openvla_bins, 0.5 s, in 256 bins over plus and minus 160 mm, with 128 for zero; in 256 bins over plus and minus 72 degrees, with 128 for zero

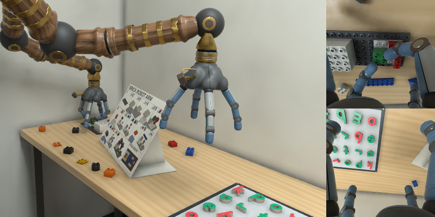R 109 46 932, -5 97 25, -9 -26 96, 195, tips 0 -110 179, 109 0 179, 0 109 179, -109 0 179. L -365 59 1705, -5 97 25, -99 -7 8, 25, tips 0 22 163, 132 0 168, 1 -22 163, -133 0 168. Base. Camera 540, 5 -97 -25

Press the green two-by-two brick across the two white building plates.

128 128 128 128 128 128 255 128 128 128 128 128 128 128 128 128 128 128 128 128 130 128 128 128 128 14 128 128 128 128 128 128 128 128 128 128 128 128 128 128 128
